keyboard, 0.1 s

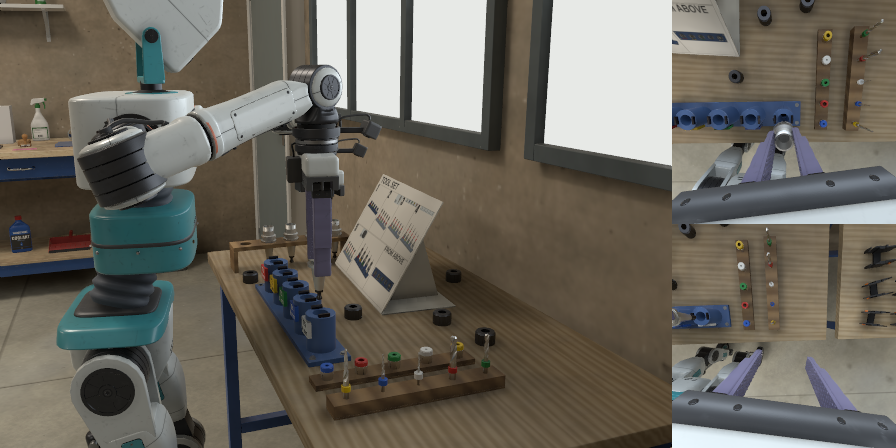R -29 290 955, 0 100 0, 15 0 -99, 80. L -37 357 1244, -1 100 1, 45 1 -89, 31. Base. Camera 580, 0 24 97, 100 1 0

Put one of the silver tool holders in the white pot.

L> f1 x31
